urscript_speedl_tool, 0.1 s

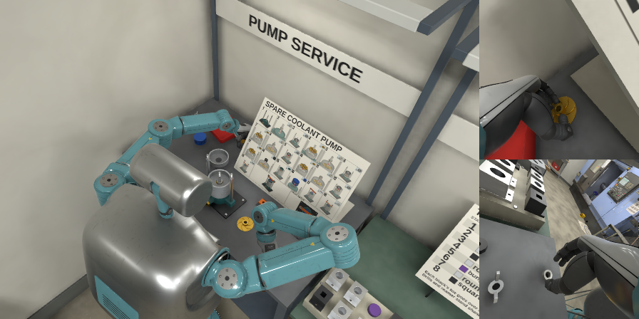R 136 1200 533, 0 100 0, 14 0 -99, 40, tips 15 19 124, 24 74 125, 6 74 125. L 63 1238 1156, 10 99 -10, -70 0 -72, 15, tips 17 -24 106, 18 -66 108, 6 -43 74. Base. Camera 1240, 2 76 65, 100 -3 0

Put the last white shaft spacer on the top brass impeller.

speedl(in_tool([0.000, 0.000, 0.000, 0.00, 0.00, 0.00]), a=5) # right
rq_move(150) # right
set_thumb([0.000, 0.000, 0.000]) # right
set_index([0.000, 0.000, 0.000]) # right
set_middle([0.000, 0.000, 0.000]) # right
speedl(in_tool([0.000, 0.000, 0.000, 0.00, 0.00, 0.00]), a=5) # left
rq_move(228) # left
set_thumb([-0.002, -0.017, -0.001]) # left
set_index([-0.002, 0.015, 0.000]) # left
set_middle([0.000, 0.000, 0.000]) # left
set_base([0.000, 0.000, 0.00])
